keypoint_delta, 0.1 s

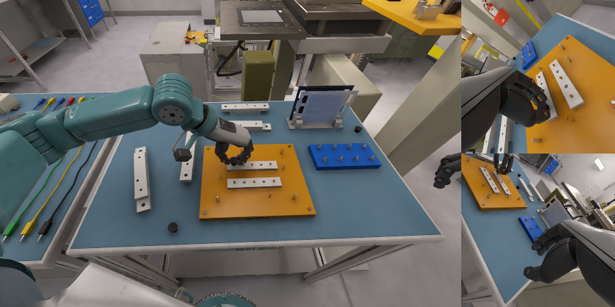R 413 306 167, -1 100 3, -45 -3 89, 35, tips 15 22 124, 24 72 126, 6 72 125. L 9 386 304, 2 100 7, -98 3 -21, 16, tips 15 -30 124, 24 -60 125, 7 -61 125. Base. Head 18 50. Camera 444, 0 76 64, 100 0 0

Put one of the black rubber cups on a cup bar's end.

R500500500502500496498500504t500499500i500500500m500500500 L499503499517500505488500499t500497499i500501500m500502499 B500500500
